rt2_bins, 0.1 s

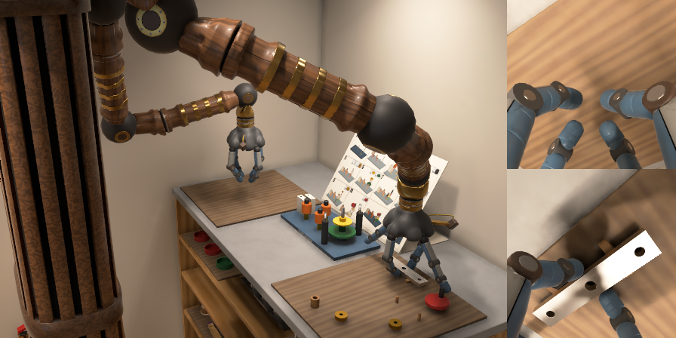R 722 -229 29, 0 0 -100, -100 -8 0, 32, tips 0 -25 179, 142 0 161, 0 26 179, -144 0 159. L 551 392 108, 0 0 -100, -97 -25 0, 33, tips 0 26 178, 27 0 179, 0 -26 178, -27 0 179. Base. Camera -222 -1219 826, 41 83 -36, 89 -45 -1

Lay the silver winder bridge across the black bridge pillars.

0 128 128 128 128 128 128 218 128 127 129 128 128 128 128 129 130 128 128 128 128 128 128 128 128 128 212 128 128 128 128 128 128 128 128 128 128 128 128 128 128 128
